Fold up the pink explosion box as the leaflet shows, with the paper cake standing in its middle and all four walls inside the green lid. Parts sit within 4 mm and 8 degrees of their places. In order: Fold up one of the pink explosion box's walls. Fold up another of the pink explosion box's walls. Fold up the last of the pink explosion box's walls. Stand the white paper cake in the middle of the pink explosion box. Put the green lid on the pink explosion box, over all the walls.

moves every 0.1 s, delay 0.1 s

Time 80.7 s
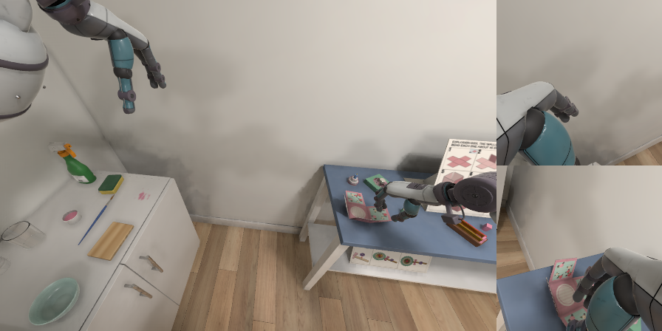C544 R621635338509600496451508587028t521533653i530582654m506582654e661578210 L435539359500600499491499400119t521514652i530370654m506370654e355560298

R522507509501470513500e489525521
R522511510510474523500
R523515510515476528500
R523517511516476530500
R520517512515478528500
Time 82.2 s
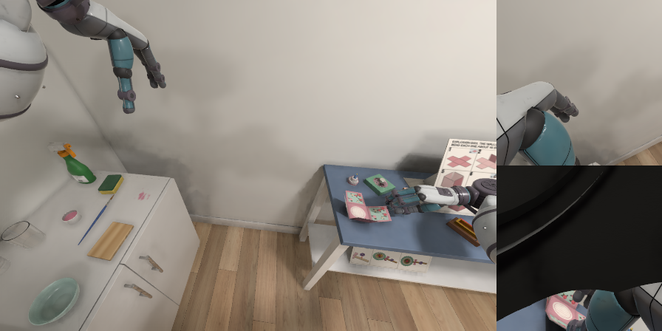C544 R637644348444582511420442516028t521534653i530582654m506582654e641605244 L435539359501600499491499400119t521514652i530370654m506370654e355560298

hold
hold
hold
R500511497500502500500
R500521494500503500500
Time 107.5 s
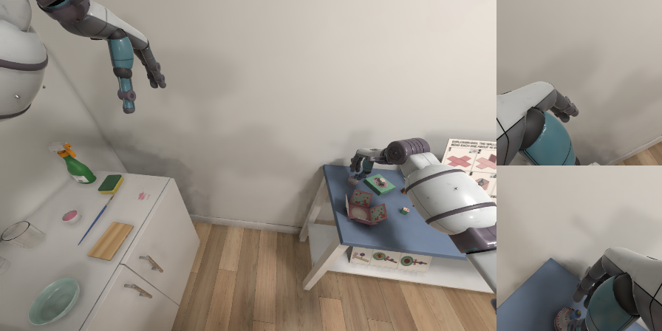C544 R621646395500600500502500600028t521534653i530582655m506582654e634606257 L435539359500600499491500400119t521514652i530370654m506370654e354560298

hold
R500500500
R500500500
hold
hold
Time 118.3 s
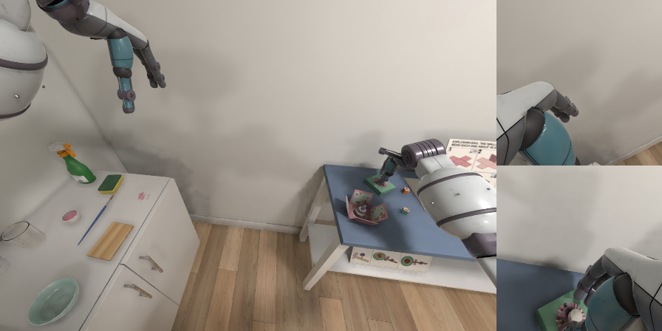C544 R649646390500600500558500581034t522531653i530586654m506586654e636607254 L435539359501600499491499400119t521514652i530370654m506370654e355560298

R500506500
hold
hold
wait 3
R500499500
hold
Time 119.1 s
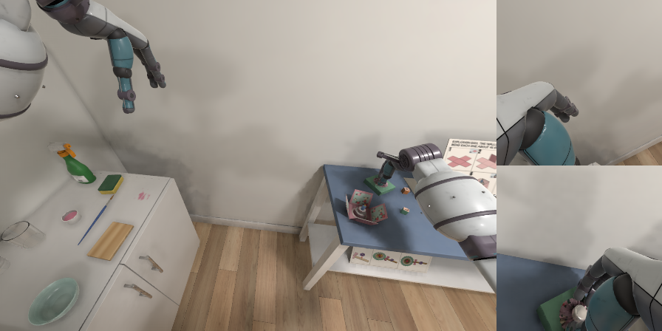C544 R649649390500600500558500581034t522531653i530586654m506586654e635608254 L435539359501600499491499400119t521514652i530370654m506370654e355560298

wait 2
Rt500501500m500499500
Rt500504500i500497500m500496500
hold
Rt499504500m500496500
Rt499503500i500497500m500496500
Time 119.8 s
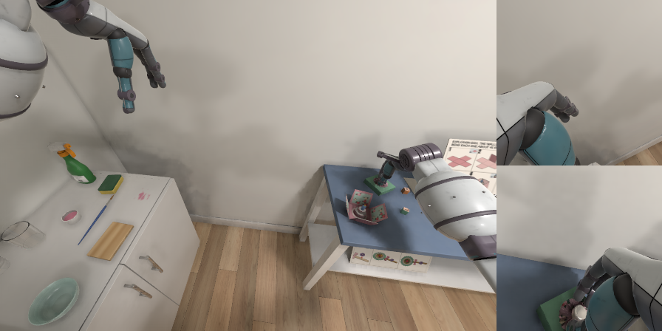C544 R649649390500600500558500581029t522534653i530583654m506583654e635607254 L435539359501600499491499400119t521514652i530370654m506370654e355560298

Rt500503500m500496500
Rt500503500i500497500m500496500
Rt500503500i500497500m500496500
Rt500503500i500497500m500496500
Rt500503500i500497500m500496500
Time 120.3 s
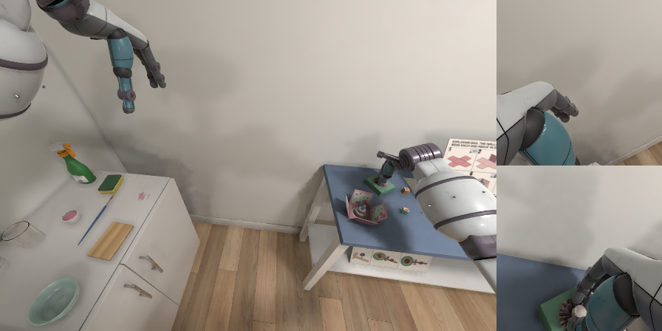C544 R649649390500600500558500581019t521538653i530579654m506577654e635607254 L435539359501600499491499400119t521514652i530370654m506370654e355560298

Rt500499500i500497500m500501500
R500496500i500497500m500501500
R499492500i500497501
R499483499i500497500
R498476497i500496500
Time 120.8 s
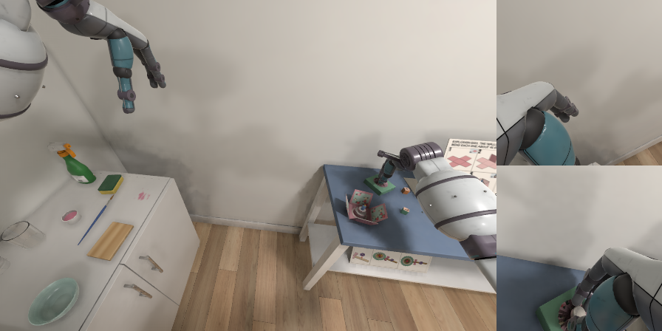C544 R649647390500600500558500581017t521538653i530575654m506576654e635607254 L435539359501600499491499400119t521514652i530370654m506370654e355560298

R496467495i500494500
R494465494
R496476496i500495500
R498491498t500502500i500498499m500499500
Rt501508498i500496498m500497499
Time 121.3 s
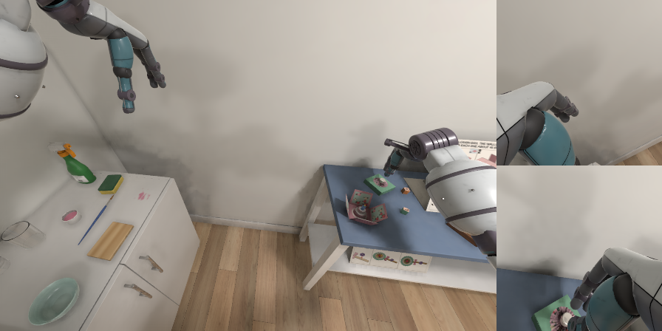C544 R647633388500600500558500581014t521538653i530568655m506576654e638604254 L435539359501600499491500400119t521514652i530370654m506370654e355560299

Rt500503500i500497500m500497500
Rt500503501m500495500
Rt499501501
Rt500504500m500495500
Rt500502500i500506500m500501500
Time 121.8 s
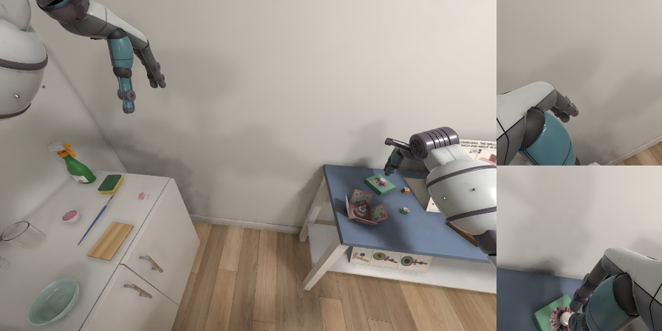C544 R647633388500600500558500581005t522543653i530564655m506571654e638603254 L435539359501600499491499400119t521514652i530370654m506370654e355560298

R501505502t500497500i500513501m500505500
R503511503t500492500i500515501m500509500
R504516504t500490500i500512500m500510500
R504517504t500489500i500510499m500511500
R503516504
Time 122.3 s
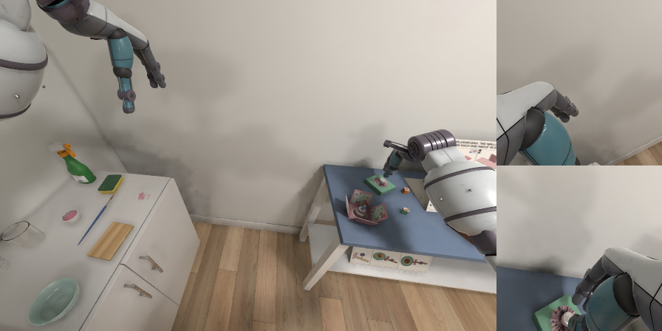C544 R648637389500600500558501581020t522538653i530579655m506578654e637604254 L435539359501600499491499400119t521514652i530370654m506370654e355560298

R503515503i500504500m500504500
R502517502
R501520501
R500519500
R500514500
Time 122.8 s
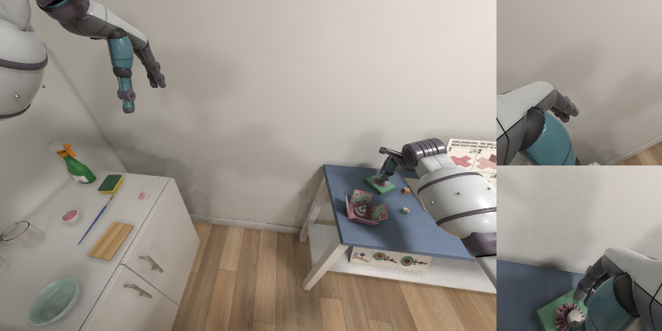C544 R649646390499600500558501581034t521531653i530585655m506585654e635607255 L435539359501600499491500400119t521514652i530370654m506370654e355560298

R500507500
hold
hold
Rt500502500i500499500m500499500
Rt500506500i500495500m500496500
R501500499i500495500m500495500
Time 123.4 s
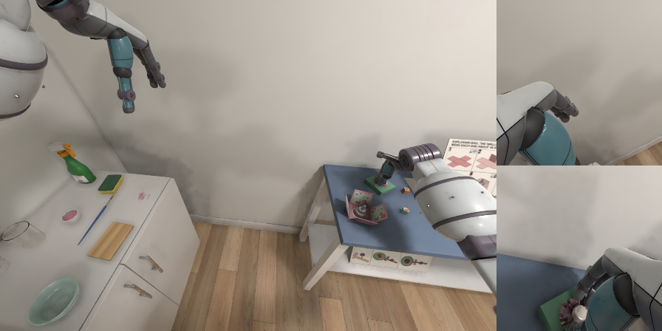C544 R649650390500600500558500581034t521531653i530585655m506585654e634608254 L435539359501600499491499400119t521514652i530370654m506370654e355560298

Rt500505500i500495500m500495500
Rt500504500i500495500m500495500
Rt500504500i500495500m500495500
Rt500504500i500494500m500495500
Rt500501500i500494500m500495500
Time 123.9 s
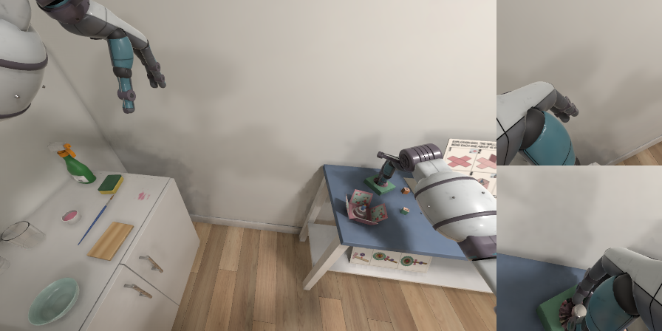C544 R649650390500600500558500581018t522539653i530577655m506578654e634608254 L435539359501600499491499400119t521514652i530370654m506370654e355560298

Rt500499500i500500499m500495500
Rt500502499i500497499m500500499
Rt501509498i500495498m500500499
Rt501513497i500492498m500499499
hold
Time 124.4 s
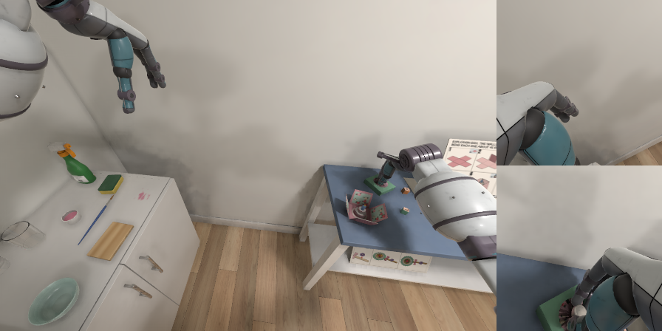C544 R649649390500600500558500581015t522539653i530574655m506574654e634608254 L435539359501600499491499400119t521514652i530370654m506370654e355560298

Rm500497499
hold
Rt501511497i499492498
R500498500e503496500
R500494500
R499486499t502512497i500491497
R498479498m500497499
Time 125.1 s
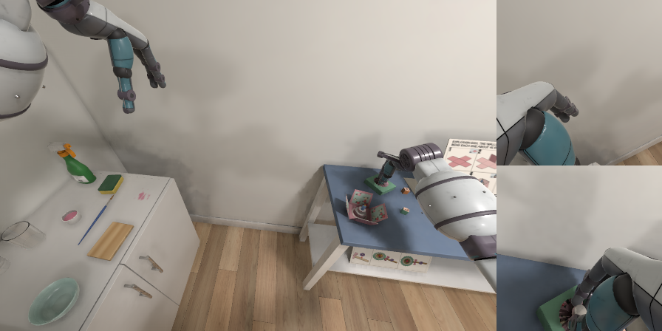C544 R649648390500600500558500581014t521540653i530574655m506574654e635607254 L435539359501600499491499400119t521514652i530370654m506370654e355560298

R496468496
R494462494t502513496
R495471495i499491497m501496498
R498488498t502514496i499490497
R500499500
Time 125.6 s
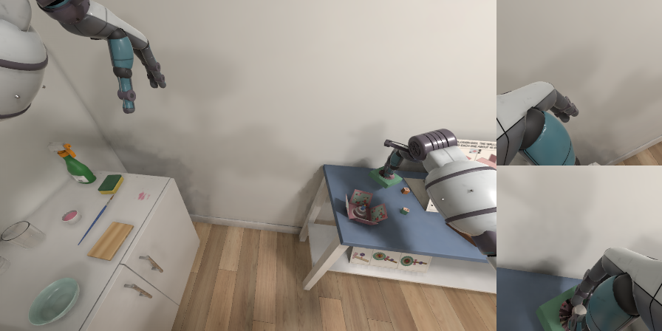C544 R647634388500600500558500581013t521541653i530574655m506574654e638604254 L435539359501600499491499400119t521514652i530370654m506370654e355560299

hold
hold
hold
R494492491500498501500 L522516493500498496500t500498501i500502501m500503500e493492494
R488485482500495502500 L544533487500495493500t500494501i500506501m500506500e487484490
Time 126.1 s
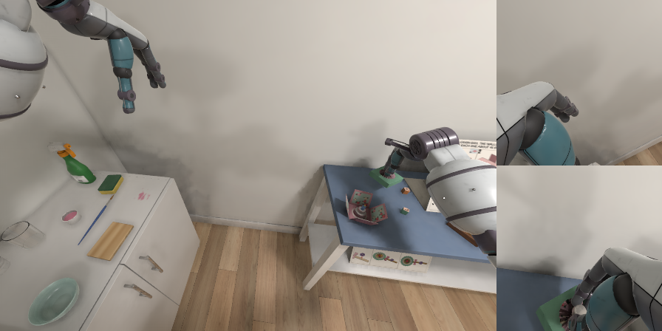C544 R647633388500600500558500581013t521541653i530574655m506574654e638603254 L435539359500600499491499400119t521514652i530370654m506370654e355560298

R487483479501492504500 L554542484501494492500t500491501i500509501m500509500e489481492
R489485481500489505500 L553540484501494491500t500490501i500510500m500510500e499494501
R492489486500485507500 L553541484500494490500t500490500i500510500m500511500e513513512
R493491491500482509500 L553542486500495490500t500490500i500510500m500511500
R495493492500481510500 L553542486501495491500t500489500i500510500m500511500
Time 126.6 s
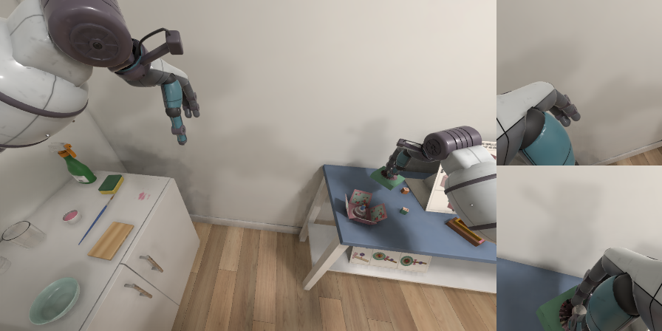C544 R641626380493600500544503590013t521541653i530574655m506574654e644601246 L461558352514599501502501400098t522501654i530384655m506383654e354557299

R496491492500482509500 L553540485501495491500t500489500i500510500m500511500
R496491491501482509500 L553540484500494491500t500489500i500511500m500511500
R496490492501481510500 L552540484500494491500t500490500i500511500m500511500e537536517
R496492492501480510500 L552542484501494491500t500490500i500511500m500511500e538538513
R495492492501481510500 L552544485502494491500t500491500i500511500m500511500e539541508
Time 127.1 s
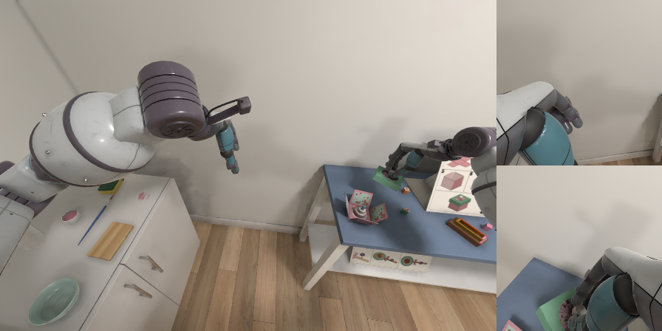C544 R638621375478598496511507599013t521541653i530574655m506574654e647597242 L489579344529596504512500401064t522485653i530401655m506400654e371575309

R493496489500484508500 L550546485502494490500t500491500i500506500m500510500e538545502
R490501486500488506500 L548546484503493489500t500491500i500506500m500505500e537547497
R486506482500492504500 L547546484503493489500t500499500m500501500e537548492
R484509478500495503500 L548546484504493489500t501491498i500511498m500504499e537546488
R483512476499497502500 L548546484504493490500t500499500i500501500m500502500e537544485
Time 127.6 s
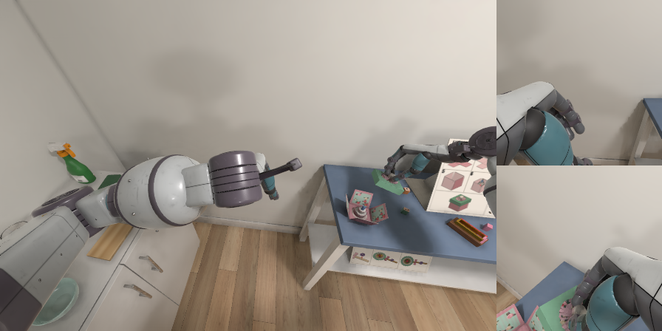C544 R633620368469594490485505599013t521541653i530574655m506574654e647598239 L516602336545589511524500403040t522472653i530412655m506412655e392598310

R484512478499498502500 L547547484503493490500t500496500i500502500e537544482
R490507487500498502500 L547547485503493489500t499502501i500496501e537542479
R497503495 L548548486503493489500e536540476
L551545492503493488500e537535476
L553542499502494487500e537533475
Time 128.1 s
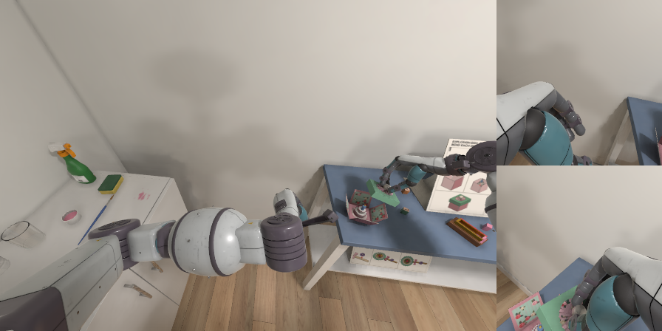C544 R626625360467594489480505598013t521541653i530574655m506574654e648600231 L542626329558578522536500407035t521470653i530415655m506414654e411620301

L555538509500496486500e537531474
L556534516499497486500e537525478
L556530520498497485500e538517484
L554529521498498486500e537512487
L544521521499499491500e533506495
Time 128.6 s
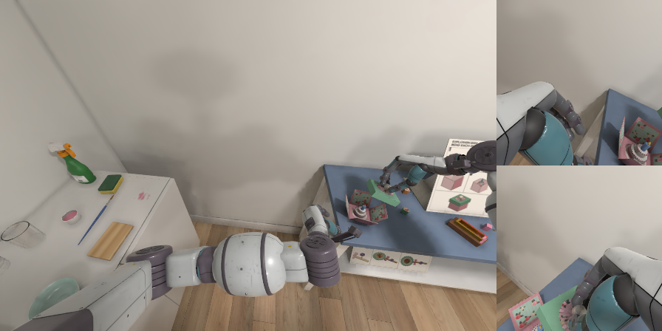C544 R627624360467594488480505598013t521541653i530574655m506574654e648600232 L572644333573563527542490410036t521470654i530414655m506414654e432634290

L532512520e527499502
L521505517501499499500e521496505
L514503514
L507503508
L502501504
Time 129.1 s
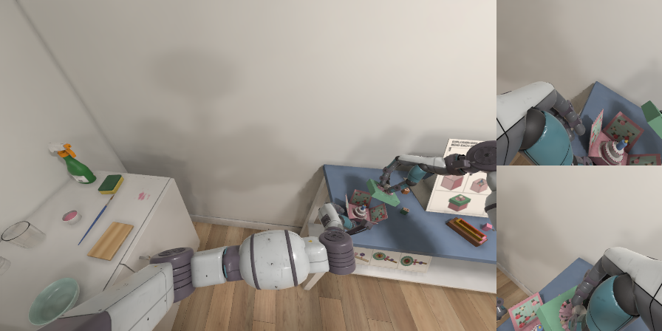C544 R627625360467593488480505598013t521541653i530574655m506574654e648600232 L588650342578557528542486411036t521470653i530414655m506414654e446634290

hold
hold
hold
hold
R499508500499499501500 L501501501
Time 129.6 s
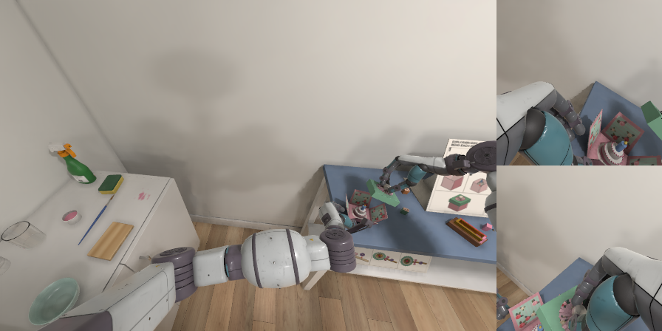C544 R627625360466593488480505598013t521541653i530574655m506574654e648600232 L589651342577557528543486411036t521470654i530414655m506414654e446634290

R498515501499499502500 L501502501
R498518501499499502500 L503502502
R500515500 L504501502
R500511500 L504500502
R500507500 L504500502
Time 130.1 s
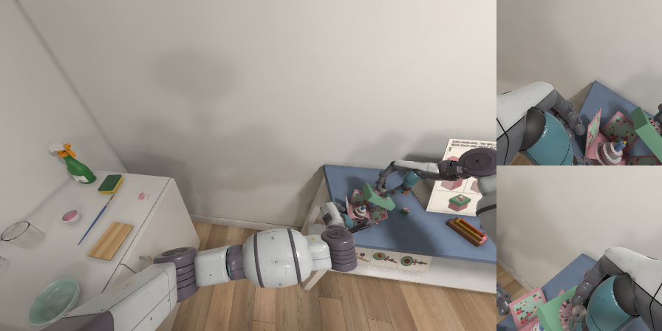C544 R626632360465593486479506598013t521541653i530574655m506574654e646602232 L590651343577557528543486411036t521470654i530414655m506414654e447634290

R497502498 L506499503
R493500496 L508500504
R490498494 L509500504
R487498494 L509500504e508496505
R486497493 L509499504
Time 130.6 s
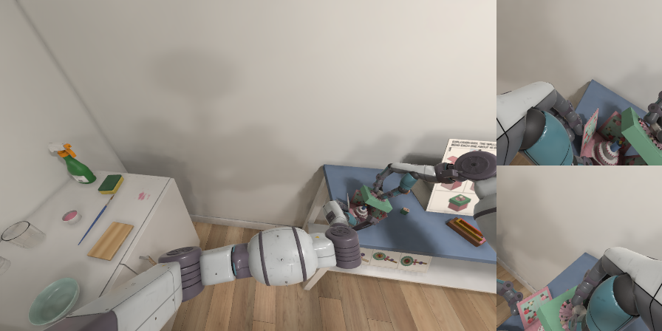C544 R623632358465593487479506598013t521541653i530574655m506574654e646603230 L594651345577557528543486411036t521470654i530414655m506414654e451634290

R486498493 L508500504
R486498493 L508501503
R487498493500500501500 L508499503
R488499494 L506499503
R491500495 L504500503
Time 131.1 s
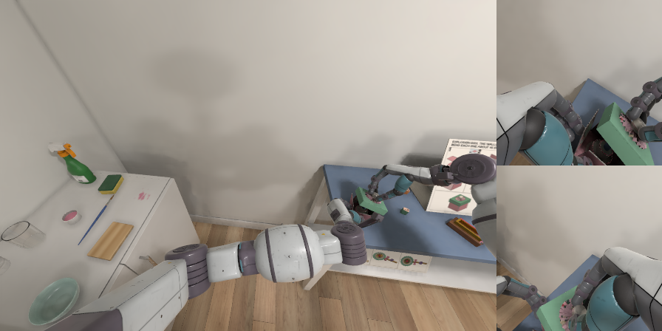C544 R616631354465593487479506598013t521541653i530574655m506574654e646604227 L598651347577557528543486411036t521470654i530414655m506414654e455632291

R494500498 L503500502
Rt503514496m500497499
hold
hold
R499499499501499499500
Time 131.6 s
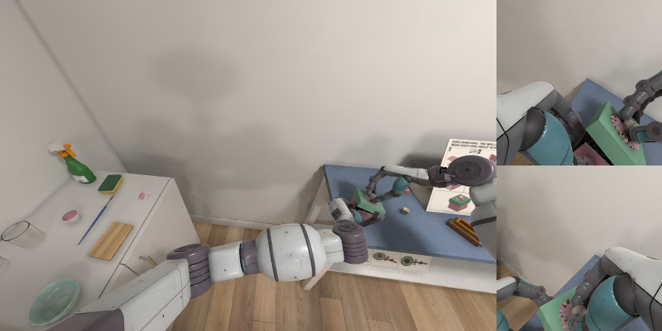C544 R614631354464592487479506598013t522541653i530574655m506574654e646604225 L599651347577557528543486411036t521470653i530414655m506414654e457632291

R497500498503499497500
R494501497504500493500 L500500501
R492502496505500489500
R492502496506500488500 L500500500
R492504496505500489500
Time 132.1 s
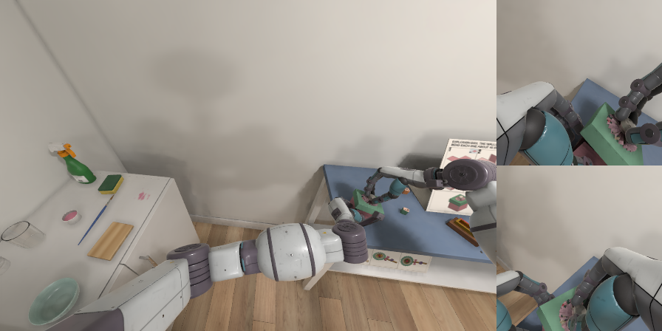C544 R612632353476597493479502598013t522541653i530574655m506574654e647604223 L599651348577557528543486411036t521470654i530414655m506414654e457632291

R493504497505500490500
R495503498504500492500
R497502498502500495500
R499501499501500498500
hold
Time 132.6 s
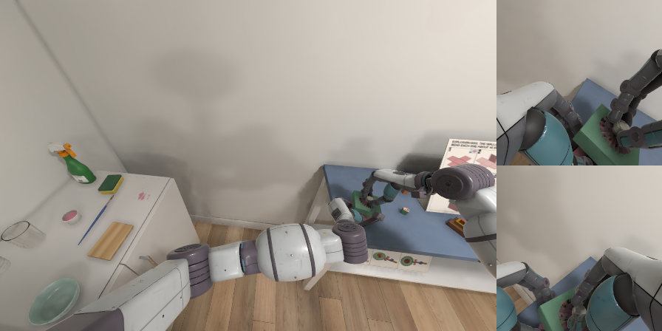C544 R610634352490599499479499598013t522541653i530574655m506574654e647603219 L599651348577557528543486411036t521470654i530414655m506414654e457632291

hold
R498499500501499498500 L498500499
R498499499502498495500 L496499498
R500500500 L494499497
R503501502 L492498496
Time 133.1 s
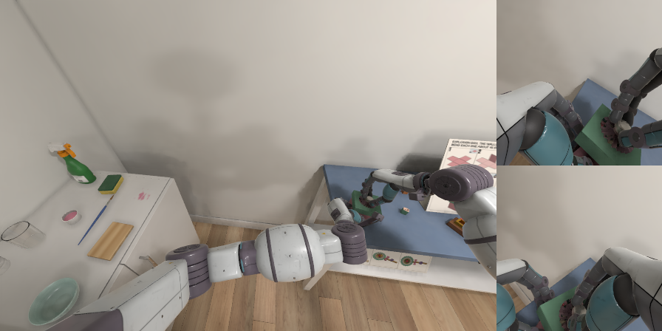C544 R610634351494600501477497597013t522541653i530574655m506574654e648603218 L598651347577557528543486411036t521471654i530414655m506414654e456632291

R503503502t501514496i500489496 L490499495e489500502
R503504502 L488499495
R502505501 L487498494
R500505500 L487498494
R500504500 L489498495
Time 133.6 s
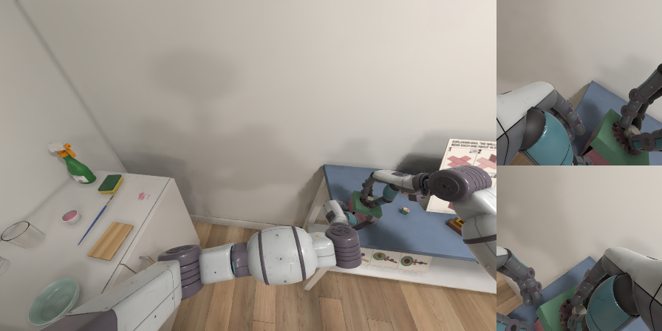C544 R611636352494600501477498597013t522541653i530574655m506574654e647603218 L592650344577557528543486411036t521471654i530414655m506414654e450633291

R500504500 L491498495
L494499497
hold
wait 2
R500501500
R500502500
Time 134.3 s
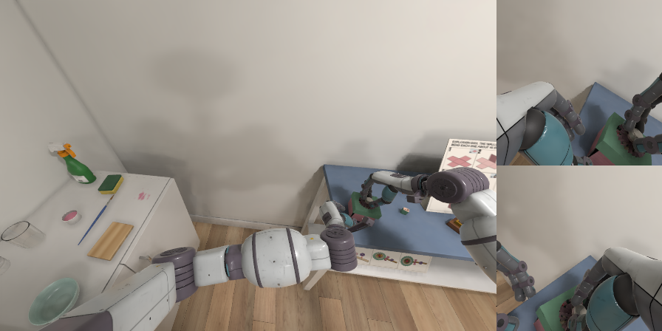C544 R611637352494600501477497597013t522541653i530574655m506574654e647604218 L589649343577557528543486411036t521471654i530414655m506414654e447634290

hold
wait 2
Rt501507498i500495498m500499499
Rt500499500i500499500m500499500
Ri500501500m500501500
hold
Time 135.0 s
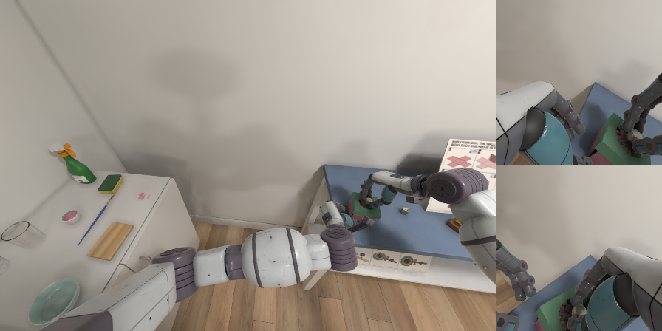C544 R611637352494600501477497597015t522539653i530575655m506574654e647604218 L589649343577557528543486411036t521471654i530414655m506414654e447634290

Rt500499500i500501500m500502500
Ri500501500
Rt500495500i500505500m500505500
Rt500492500i500510499m500508500
Rm500508500
Rt500496500i499505500
hold
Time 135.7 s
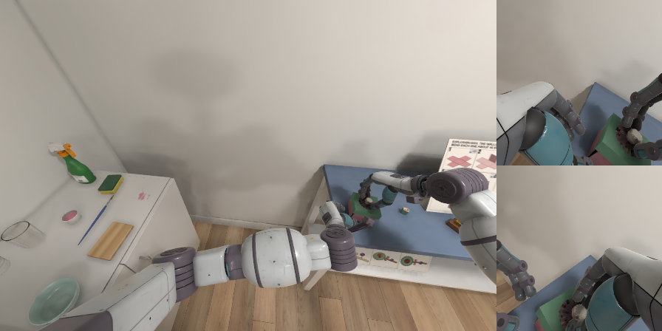C544 R611637352494600501477497597032t521532653i530584654m506583654e647604218 L589649343577557528543486411036t521471654i530414655m506414654e447634290

hold
R500496500 L498499498
R500487500 L493498495e493499501
R500475500 L487496491
R499464500 L482493488
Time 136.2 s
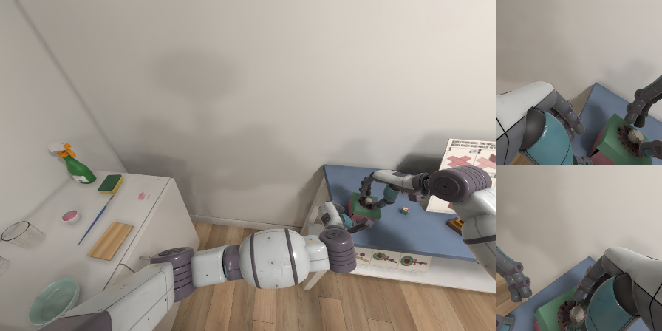C544 R611634352494600501477497597034t521531653i529585655m506585654e647603218 L587649341577557528543486411036t521471654i530414655m506414654e445634290

R500456500 L479492484
R500450500 L477492483e478502496
R500459500500500500500 L482494487
R500479500 L491497494
hold
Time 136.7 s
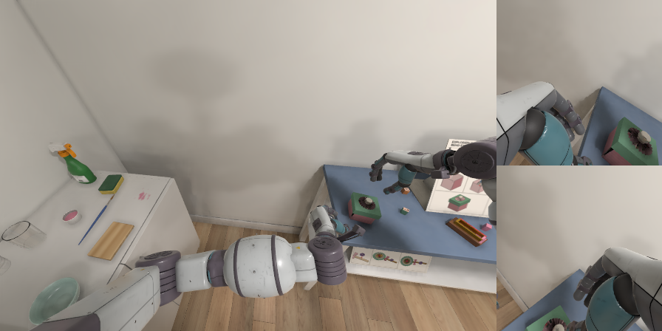C544 R611613353494600502477497597034t521531653i529585655m506585654e653595223 L578645334578556528543486411036t521471654i530414655m506414654e436636288

hold
hold
hold
hold
hold
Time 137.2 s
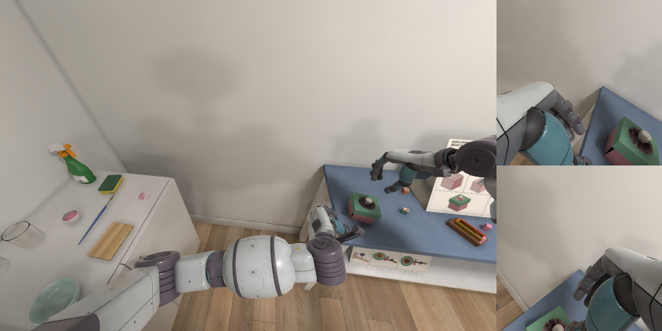C544 R611613352494600501477497597034t521531653i529585655m506585654e652594223 L577645334577557528543486411036t521471654i530414655m506414654e435636287

hold
R500500500
hold
hold
hold
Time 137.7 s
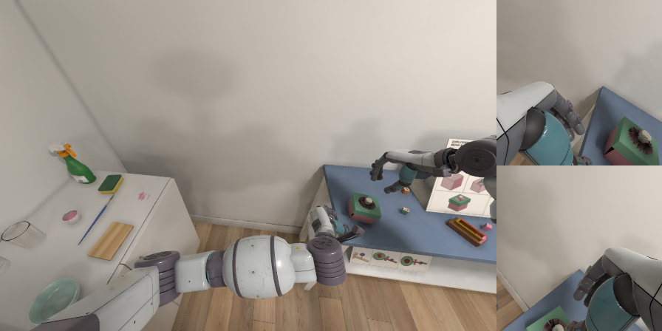C544 R611613352494600501477497597034t521531653i529585655m506585654e652594223 L577645334577557528543486411036t521471654i530414655m506414654e435636287

hold
hold
hold
hold
hold
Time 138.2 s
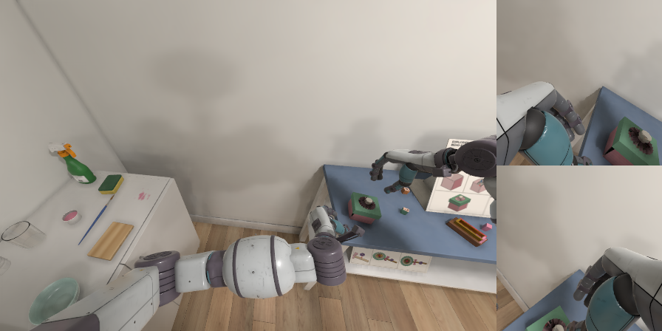C544 R611612352494600501477497597034t521531653i529585655m506585654e652594223 L577645334577557528543486411036t521471654i530414655m506414654e435636287

done
